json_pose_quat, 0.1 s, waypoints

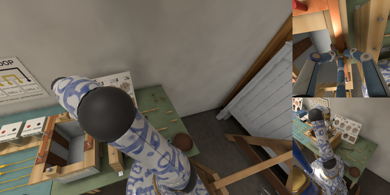R 406 324 225, 0 0 -100, -63 -78 0, 12, tips 0 -13 145, 13 8 145, -12 6 145. Base. Camera 15 129 773, 64 -19 -74, -29 -96 0
{"arm": {"position": [0.406, 0.324, 0.225], "rotation": [0.002, -0.943, 0.334, 0.001], "gripper": 0.012, "thumb": [0.000, -0.013, 0.145], "index": [0.013, 0.008, 0.145], "middle": [-0.012, 0.006, 0.145]}, "base": [0.000, 0.000, 0.000]}

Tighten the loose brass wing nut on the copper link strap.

{"arm": {"position": [0.408, 0.323, 0.226], "rotation": [0.002, -0.952, 0.306, 0.001], "gripper": 0.011, "thumb": [0.000, -0.014, 0.145]}}
